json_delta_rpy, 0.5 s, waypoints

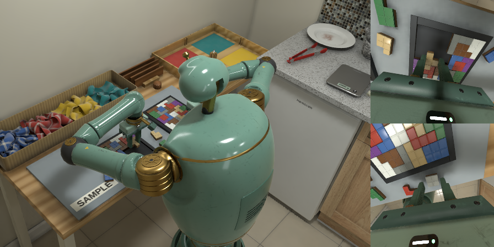R 349 -271 47, -1 0 -100, -9 -100 0, 40. L 429 26 53, 0 0 -100, 1 100 0, 31. Base. Camera -439 812 1215, 46 -59 -67, -73 -67 9

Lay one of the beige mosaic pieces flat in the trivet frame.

{"right": {"position": {"x": 0.0, "y": 0.1, "z": 0.0}}, "left": {"position": {"x": -0.8, "y": 0.2, "z": -5.6}, "grip": 0.25}, "base": {"forward": 0.2, "left": 0.1, "turn_left": 0.0}}
